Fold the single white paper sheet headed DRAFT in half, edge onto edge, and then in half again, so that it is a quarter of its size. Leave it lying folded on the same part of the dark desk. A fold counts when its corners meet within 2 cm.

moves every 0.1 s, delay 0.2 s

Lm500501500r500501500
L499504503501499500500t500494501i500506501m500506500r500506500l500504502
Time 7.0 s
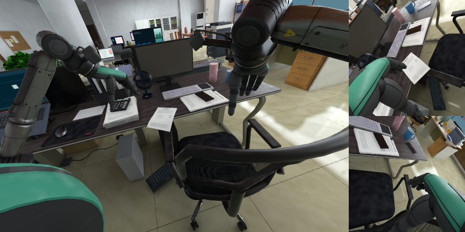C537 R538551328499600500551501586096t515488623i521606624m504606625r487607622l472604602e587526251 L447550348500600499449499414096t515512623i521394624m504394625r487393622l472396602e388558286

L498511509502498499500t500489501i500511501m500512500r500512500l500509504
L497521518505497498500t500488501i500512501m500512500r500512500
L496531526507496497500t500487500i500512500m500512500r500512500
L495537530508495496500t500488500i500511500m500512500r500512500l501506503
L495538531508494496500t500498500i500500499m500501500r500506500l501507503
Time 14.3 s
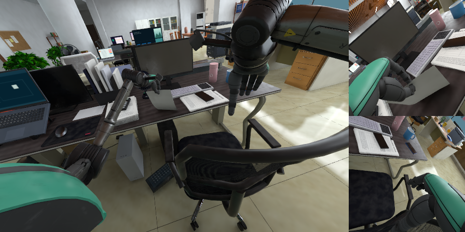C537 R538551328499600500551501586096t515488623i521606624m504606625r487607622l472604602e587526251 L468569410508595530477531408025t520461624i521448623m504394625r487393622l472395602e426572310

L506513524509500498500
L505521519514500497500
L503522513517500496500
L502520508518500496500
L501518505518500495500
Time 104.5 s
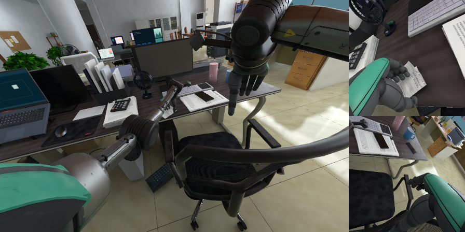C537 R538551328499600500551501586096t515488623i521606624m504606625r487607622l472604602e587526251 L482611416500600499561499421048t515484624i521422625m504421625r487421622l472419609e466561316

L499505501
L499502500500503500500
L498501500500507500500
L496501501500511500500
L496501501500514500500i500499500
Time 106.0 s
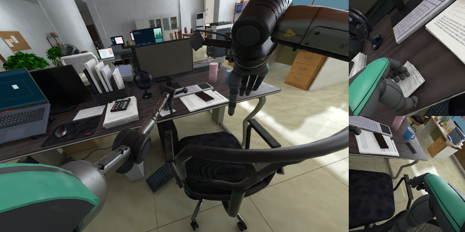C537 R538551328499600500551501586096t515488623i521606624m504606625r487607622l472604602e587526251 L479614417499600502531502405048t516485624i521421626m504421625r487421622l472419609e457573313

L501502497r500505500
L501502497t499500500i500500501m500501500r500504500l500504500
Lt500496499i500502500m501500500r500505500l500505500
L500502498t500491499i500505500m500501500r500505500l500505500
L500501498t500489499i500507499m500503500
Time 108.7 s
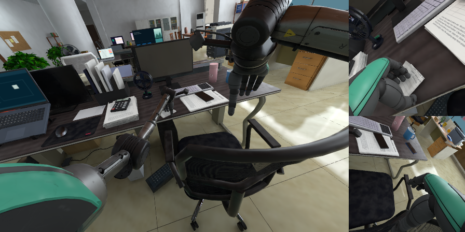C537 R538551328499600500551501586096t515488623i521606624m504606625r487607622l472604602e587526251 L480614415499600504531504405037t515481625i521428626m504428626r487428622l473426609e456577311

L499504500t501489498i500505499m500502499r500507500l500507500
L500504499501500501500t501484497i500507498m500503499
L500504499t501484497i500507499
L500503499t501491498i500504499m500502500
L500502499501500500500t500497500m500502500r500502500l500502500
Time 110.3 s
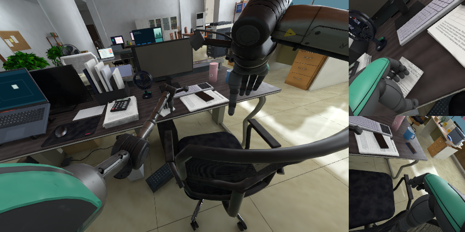C537 R538551328499600500551501586096t515488623i521606624m504606625r487607622l472604602e587526251 L479607415499600505533505406068t515494624i521411626m504412625r487415622l473415610e456575312

L498488502498497500500
L499494501499498500500
hold
hold
hold
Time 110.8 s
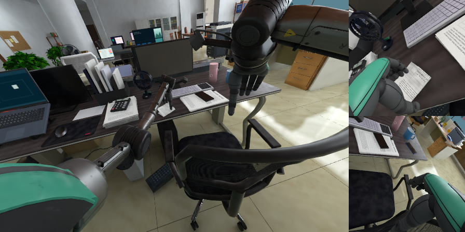C537 R538551328499600500551501586096t515488623i521606624m504606625r487607622l472604602e587526251 L478600416500600502539502408072t515496624i521410626m504410626r487409621l473407608e457570314

L499501502502498501500t500506500i500494500m500494500r500494500l500495498
L497502505504495502500t500512500i500489500m500488500r500491500l500492496
L496504509507492502500i500492501r500491500l499492496
L495506512509489503500i500495499r500494500
L495508511510488504500
L495509509510488504500r500498500
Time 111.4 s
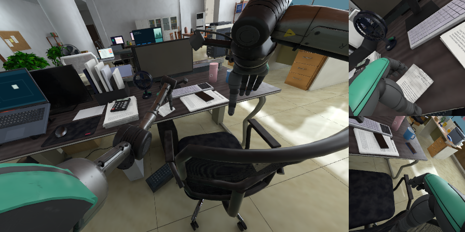C537 R538551328499600500551501586096t515488623i521606624m504606625r487607622l472604602e587526251 L477602419497600509547510412094t515508624i521399626m504399626r487400622l473402606e459570314

L496512507510489504500
L497513505509490504500
L498512502507493504500
L499510500505495503500
L499508500
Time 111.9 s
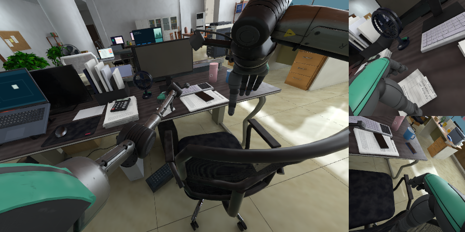C537 R538551328499600500551501586096t515488623i521606624m504606625r487607622l472604602e587526251 L474607424486596524562527426093t515508624i521402627m504398626r487397622l472401605e463568314

L500505500
L500502500
hold
hold
L501500499502500501500t500495500i500499499m500505500r500505500l500504502
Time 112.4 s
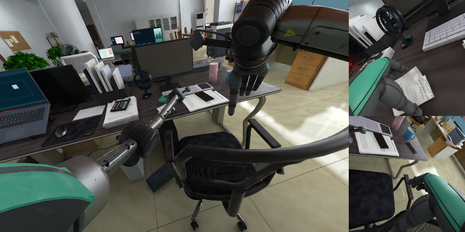C537 R538551328499600500551501586096t515488623i521606624m504606625r487607622l472604602e587526251 L474610424484595527563531429093t515508624i521402627m504398626r487397622l472401605e464568314

L501499498503500503500i500505499m500509500
L501499497503500503500t500495500m500504500r500505500
L501500497503500503500t500495500m500504500r500505500
L501501498t500496500r500505500
L501501499501500501500t500495501i500499500m500502500
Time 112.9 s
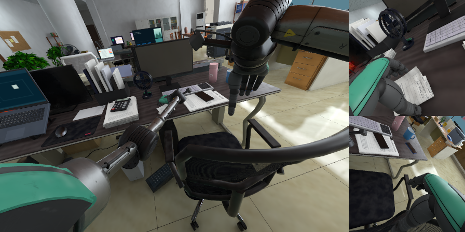C537 R538551328499600500551501586096t515488623i521606624m504606625r487607622l472604602e587526251 L474610423480593531562536430082t515503624i521408626m504405626r487403622l472405607e463571313

L501502499t500489501i500503501m500503500
L501502499500500500500t500484501i500507501m500505500
L500502500499500499500t500487500r500505500l500504502
L500501500t500507499i500497499m500498500r501500500l500501500
L500499500499500499500t500512499r500499500l500499500
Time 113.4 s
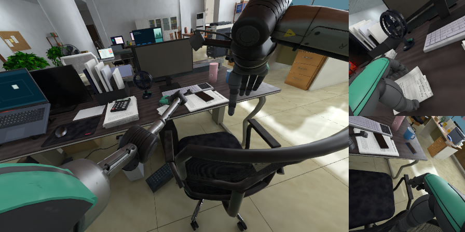C537 R538551328499600500551501586096t515488623i521606624m504606625r487607622l472604602e587526251 L475611423480593531562536431061t515487625i521413627m504411626r487408622l472406607e463571313

hold
Lt499508499l500499500
hold
Lt499499500i500502500m500502500r500503500
L500502499499500499500t500498500i500501500m500500499r500505500l500505502
L500503499497500498500t500490500i500504500m500502499
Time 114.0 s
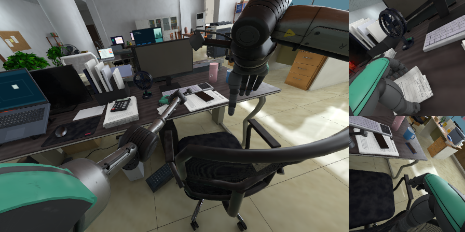C537 R538551328499600500551501586096t515488623i521606624m504606625r487607622l472604602e587526251 L475610423481594530563535430075t515497624i521408625m504407626r487408622l472406607e464571313

L500503500496500497500t501482500i500509501m500504500r500503500l500504501
L500503500497500497500t501477498i500512500m500507500r500503500l500503500
L501501500498500498500t500489499i500507500m500506500r500505500l500504500
L500500499498500498500t499500500i500504499m500506500r500509500l500508500
Lt499517501i500494500m500499500r500498500l500498500
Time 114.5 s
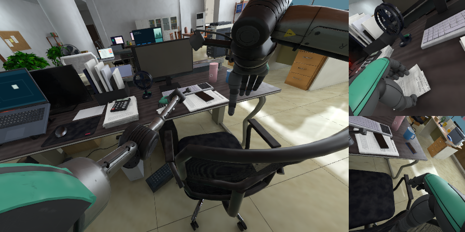C537 R538551328499600500551501586096t515488623i521606624m504606625r487607622l472604602e587526251 L475612422485596525564528429044t516476623i521419626m504414625r487414622l472413609e464569313

Lt499517501i500492500m500496500r500494500l501496500
L500500500t500513500
Lt500507500
Lt500505500l500499500
L500500500t500505500
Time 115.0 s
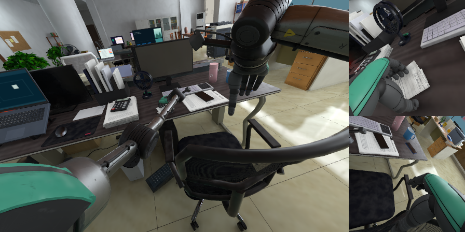C537 R538551328499600500551501586096t515488623i521606624m504606625r487607622l472604602e587526251 L475612422487596524564527428065t515492625i521412626m504412625r487411622l473411609e464569314

L499498500t500508500i500497500m500497501r500497500l499496499
L497494501501500500500t500514499i500492500m500492500r500491500l499492497
L495489502t500516498i500490500m500489500r500489500l500492496
L495487502501500500500t500508500i500492500r500491500l500493497
L496488503501500499500t500501501r500496500
L496491504501500498500
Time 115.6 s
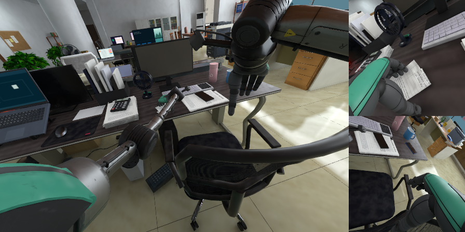C537 R538551328499600500551501586096t515488623i521606624m504606625r487607622l472604602e587526251 L474609423487596524564527428091t515508624i521402626m504402625r487402622l473404607e463569314

L496495504500500498500l500498499
L496499504499501498500t500499500
L496502504498501498500
L497505504498500498500
L498509503498500498500
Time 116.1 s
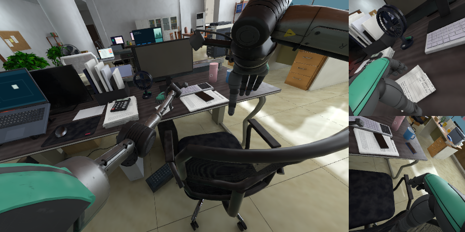C537 R538551328499600500551501586096t515488623i521606624m504606625r487607622l472604602e587526251 L472606425490596524565525428091t515506625i521400626m504400625r487399622l472400605e462567315

L499511501
L499510500499500499500
L500508500
L500505500
hold
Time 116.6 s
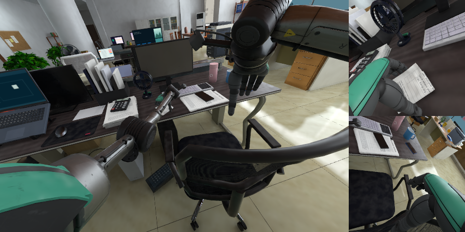C537 R538551328499600500551501586096t515488623i521606624m504606625r487607622l472604602e587526251 L471611426492597521565521427092t515507624i521400626m504400625r487399622l472400604e463563316

hold
hold
L499501500500499499500t500496500i500503500m500504500r500503500l500503501
L499502499500498498500t500491500i500509500m500510500r500509500l500508503
L499502499500498499500t500488500i500511500m500512500r500512500l500508503
L499502499499498499500t500498500i500499500m500501500r500506500l500504502
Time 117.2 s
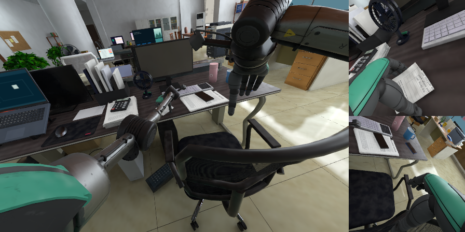C537 R538551328499600500551501586096t515488623i521606624m504606625r487607622l472604602e587526251 L471612426493598521566520428088t515505624i521402626m504402625r487401622l472402605e463563316

L499502500499498500500t500490501i500503500m500502500r500505500l500504502
L499502500500498500500t501482500i500508500m500505500r500504500l500505502
Lt501475499i500514500m500508500r500504500
L500502499t501480498m500506499r500503500l500503500
L501501498t500487498i500510499m500509499r500507500l500507500
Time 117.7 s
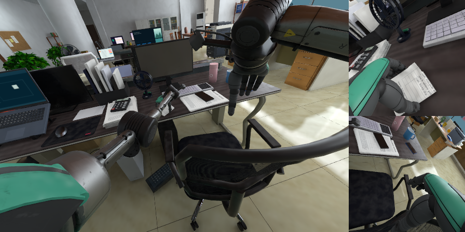C537 R538551328499600500551501586096t515488623i521606624m504606625r487607622l472604602e587526251 L471612426494598520569518430060t515488625i521414626m504413625r487413622l472411609e465560317

L502500498t500495499i500508499m500510500r500512500l500512500
L501499498t499500500m500509500r500513500l500512500
Lm500506500r500510500l500509500
Lt500502501i500502500m500504500r500507500l500506500
Lt500502500
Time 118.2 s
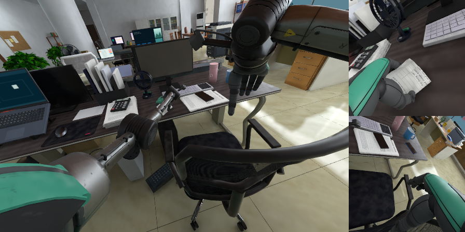C537 R538551328499600500551501586096t515488623i521606624m504606625r487607622l472604602e587526251 L472613425494598520569519430032t515473623i521427625m504426625r487428622l472426610e464563316

L500499500t500501500i500502500m500502500r500503500l500503500
L500496499500499500500t500495499i500504500m500503500r500502500l500503500
L500493498499498500500t500492498i500505499m500503499r500502500
L501493497499498499500t501492498i500505499m500503499r500502500
L503494497t500494499i500504499m500503500r500502500l500502500
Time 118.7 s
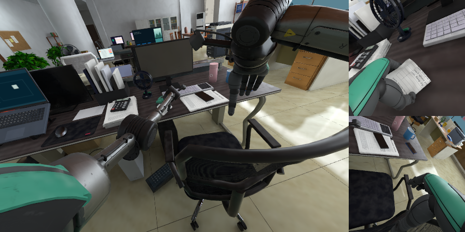C537 R538551328499600500551501586096t515488623i521606624m504606625r487607622l472604602e587526251 L471612425494598520570519431027t515472623i521430625m504430625r487433622l472431610e464562316

L503497496r500502500
L503498496i500502500m500502500r500502500
L503499496t500498500i500502500m500503500r500502500l501502500
L503499496t500497500i500502500r500502500l501503500
L503499496i500502500m500503500r500502500
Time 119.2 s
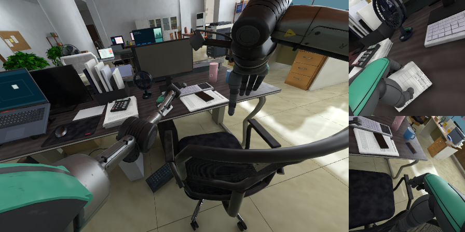C537 R538551328499600500551501586096t515488623i521606624m504606625r487607622l472604602e587526251 L473610423494598519571517431015t516465622i521436624m504434624r487436622l472434610e464565315

L503499496t500497500i500503500r500503500l500502500
L503498496m500502500l500502500
L503497497t500498500i500503500m500502500r500503500l500502500
L503497498t500498500m500503500l500503500
L502497498t500497500i500502500r500502500
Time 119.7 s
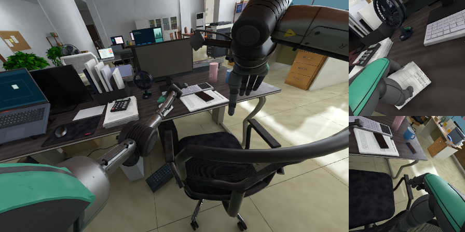C537 R538551328499600500551501586096t515488623i521606624m504606625r487607622l472604602e587526251 L474609421494598519571517431008t516461622i521439624m504438624r487440622l473437610e463568314

Li500502500m500502500r500502500l500502500
Lt500497500i500503500m500502500r500503500l500502500
Lt500497499m500503499l500503500
Li500503500m500503500r500503500
Lt500497499i500503499l500503500
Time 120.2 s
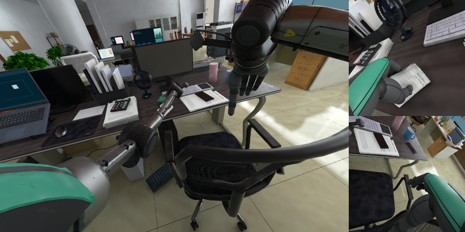C537 R538551328499600500551501586096t515488623i521606624m504606625r487607622l472604602e587526251 L475609420494598519571517431001t516458622i521443624m504442624r487443622l472441610e463568314

Lm500502500
Li500503499r500501500
Lt500497499r500501500
hold
Lm500501500r500501500
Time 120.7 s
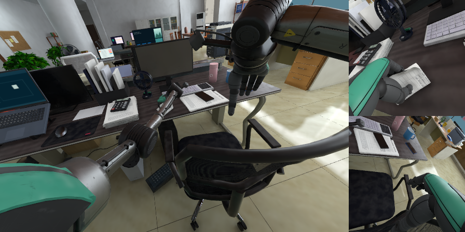C537 R538551328499600500551501586096t515488623i521606624m504606625r487607622l472604602e587526251 L475609420494598519571517431000t516457622i521443624m504444624r487446622l472444610e463568314

hold
L499499499501501501500l500501500
L499499498504502504500t500496499i500504499
L498499496508504507500
L497498494511505510500m500501500
L496498492513506511500m500502500r500501500
L497500491514507511500
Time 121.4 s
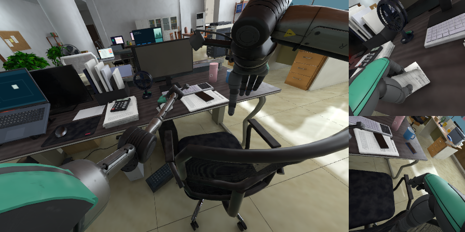C537 R538551328499600500551501586096t515488623i521606624m504606625r487607622l472604602e587526251 L474608419488596527566528430000t516457622i521443625m504445625r487447622l472445610e459577310

L498503491513506510500t500496499m500502499l500501500
L500506491511506508500t500495499i499505499
L501508491506505504500r500501500
L503509492499503499500m500502499
L503507495492502495500t501494498i500506498r500501500l500501500
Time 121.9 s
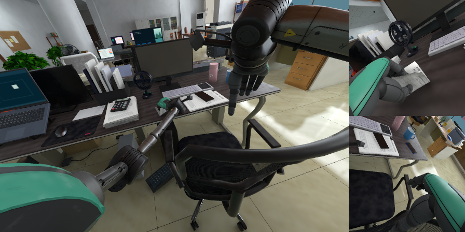C537 R538551328499600500551501586096t515488623i521606624m504606625r487607622l472604602e587526251 L473609416477584549551553433000t516457622i521443625m504446624r487448622l472446610e450588302

L502505497487502492500r500501500
L501503499484502490500
L500502501484502489500
L499501502484502489500
L499501502484502490500
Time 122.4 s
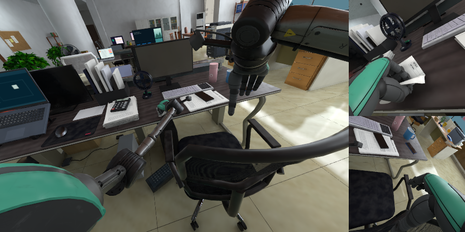C537 R538551328499600500551501586096t515488623i521606624m504606625r487607622l472604602e587526251 L475613413490594533554533422000t516457623i521443625m504446624r487449622l472447610e451586304

L498500502483502490500
L498500503483502489500
L498500503484502489500
L498500503484502490500
L498500502486501491500
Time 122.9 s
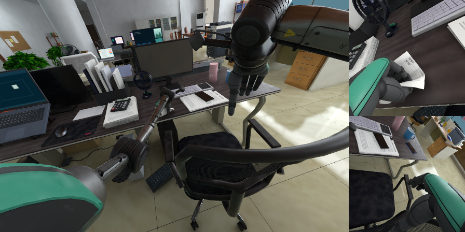C537 R538551328499600500551501586096t515488623i521606624m504606625r487607622l472604602e587526251 L475614414509600503554498416000t516457623i521444625m504446624r487449622l472447610e455575312

L499500501490501493500
L500500500494501496500
hold
hold
L500500500501500501500
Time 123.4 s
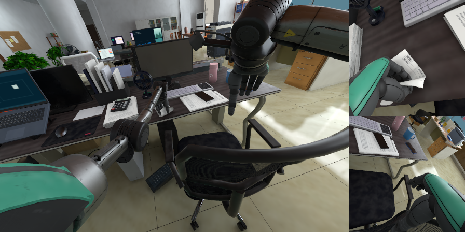C537 R538551328499600500551501586096t515488623i521606624m504606625r487607622l472604602e587526251 L475613414521596484550475417000t516457623i521444625m504446624r488450622l472447610e457564317

L500498501504499503500t500499499i500501499m500498500r499496501l499496501
L500496501506499504500t499516502i500487501m500485502r499481502l497484503
L499494500508499505500t499534502i500477501m500473502r499470501l498470501
L499494501510499506500t500536502i500473501m500470501r500471499l500472499
L498495502509499506500i500479499r501482498l502481497
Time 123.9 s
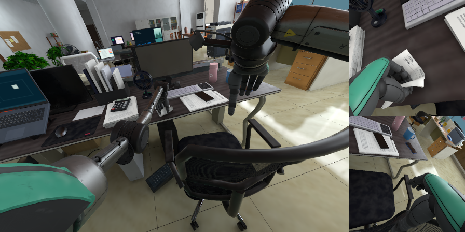C537 R538551328499600500551501586096t515488623i521606624m504606625r487607622l472604602e587526251 L474612414517598490552483416013t515464624i521437626m504437626r486438624l470437612e456569315

L497495504508499505500t500511499m500490499r501489498l502489497
L496495505507499504500r501494499l502494498
L496497506505500503500
L496497507503500502500r500498500
L496497507502500502500
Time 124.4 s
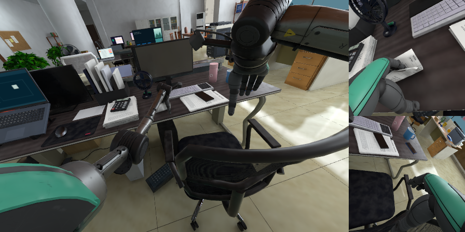C537 R538551328499600500551501586096t515488623i521606624m504606625r487607622l472604602e587526251 L473610416508600505554500416069t515495624i521411625m504411626r487411621l472409609e455574312

L496497506
L496496505
L497494505
L497492504
L498489503
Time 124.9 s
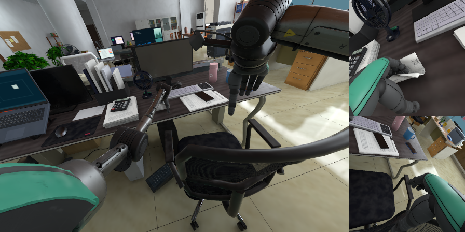C537 R538551328499600500551501586096t515488623i521606624m504606625r487607622l472604602e587526251 L471609420506600508554503416070t515496624i521411625m504411626r487410621l472409608e455571314

L499486501
L500483500
L500482498
L502480497499500499500
L503481495
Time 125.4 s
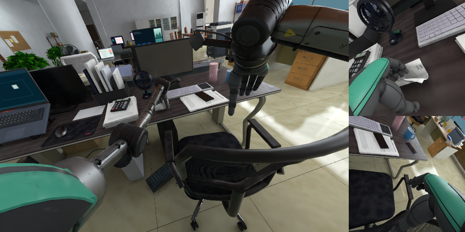C537 R538551328499600500551501586096t515488623i521606624m504606625r487607622l472604602e587526251 L470602421506600508554503416070t515496624i521411625m504411626r487410621l472409608e455568315

L504483494498500499500
L503487494498500499500
L502492497
hold
hold
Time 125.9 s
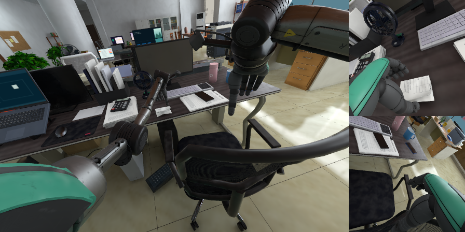C537 R538551328499600500551501586096t515488623i521606624m504606625r487607622l472604602e587526251 L472593418508600506554501416070t515496624i521411625m504411626r487410621l472409608e455567316

hold
hold
hold
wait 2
L498505499499503499500
L496510498498508499500
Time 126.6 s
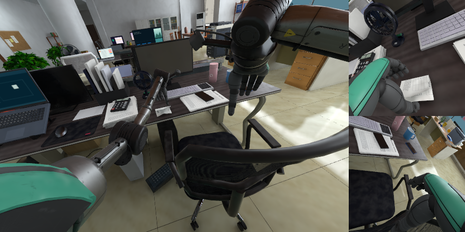C537 R538551328499600500551501586096t515488623i521606624m504606625r487607622l472604602e587526251 L472593418508600505554500416070t515496624i521411625m504411626r487410621l472409608e455567316

L492517496498513499500
L491522495498516499500
L491525495497515499500e483512494
L493523497498512500500
L496521498499508500500
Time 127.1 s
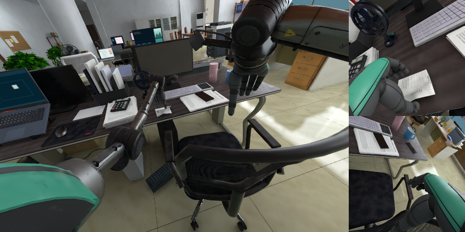C537 R538551328499600500551501586096t515488623i521606624m504606625r487607622l472604602e587526251 L469602417510600500536496407070t515496624i521411625m504411626r487410621l472409608e449573313

L499520499
L500516500
L500513500500501500500
L500509500
L500506500
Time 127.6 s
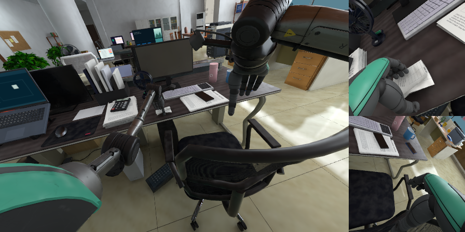C537 R538551328499600500551501586096t515488623i521606624m504606625r487607622l472604602e587526251 L467613416509600497527495404070t515496624i521411625m504411626r487410621l472409608e447575312

hold
Lm500499500
hold
hold
L500499499m501499501
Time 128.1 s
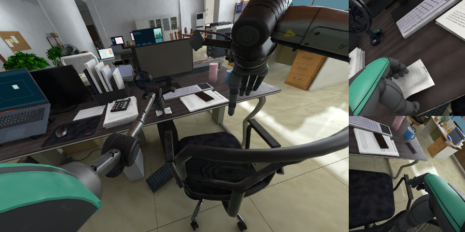C537 R538551328499600500551501586096t515488623i521606624m504606625r487607622l472604602e587526252 L467614416509600498526496404070t515496624i521411625m504411625r487410621l472409608e447576312

L500495499i499499500
L502487500
L505479501
L513476502
L520479503i501500500m499500500
L522485504
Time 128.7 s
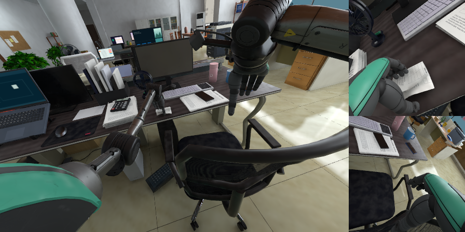C537 R538551328499600500551501586096t515488623i521606624m504606625r487607622l472604602e587526251 L469608416509600497527495404071t515496624i520410625m505410626r487410621l472409608e449573313

L518491504
L510496502
L504498500
hold
hold
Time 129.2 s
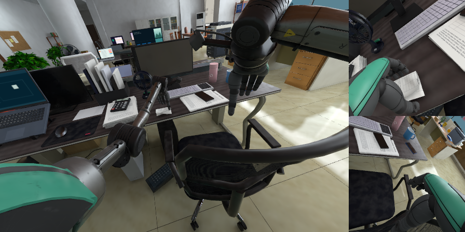C537 R538551328499600500551501586096t515488623i521606624m504606625r487607622l472604602e587526251 L477602418509600497527495404071t515496624i521410625m504410626r487410621l472409608e454569315

L500506501500503501500
L501513502499506503500
L502519502499508504500
L503522503499508504500
L502520502500505502500
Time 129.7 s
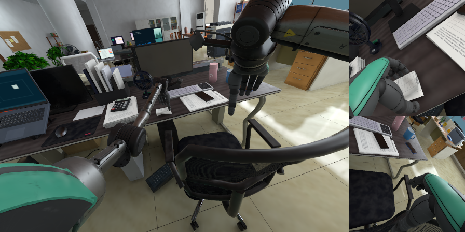C537 R538551328499600500551501586096t515488623i521606624m504606625r487607622l472604602e587526251 L477606418506600496521495402071t515496624i521410625m504410626r487410621l472409608e454568316

L501514502
L499510501
L499505501
L499500499
L499495499
